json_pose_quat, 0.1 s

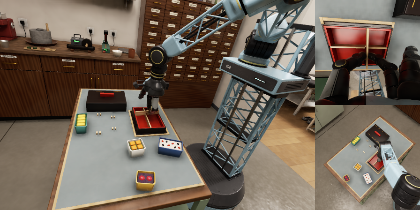R 663 -30 72, -1 -8 -100, -18 -98 8, 1, tips 0 -14 176, 30 111 168, 0 10 178, -30 112 167. Camera 1006 585 497, -46 -74 -49, -88 44 16
{"arm": {"position": [0.663, -0.030, 0.072], "rotation": [0.041, 0.995, -0.092, 0.001], "gripper": 0.001, "thumb": [0.000, -0.014, 0.176], "index": [0.030, 0.111, 0.168], "middle": [0.000, 0.010, 0.178], "ring": [-0.030, 0.112, 0.167]}}

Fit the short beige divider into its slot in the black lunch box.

{"arm": {"position": [0.663, -0.028, 0.069], "rotation": [0.039, 0.995, -0.093, 0.015], "gripper": 0.000, "thumb": [0.000, -0.011, 0.175], "index": [0.030, 0.116, 0.164], "middle": [0.000, 0.005, 0.176], "ring": [-0.030, 0.111, 0.167]}}
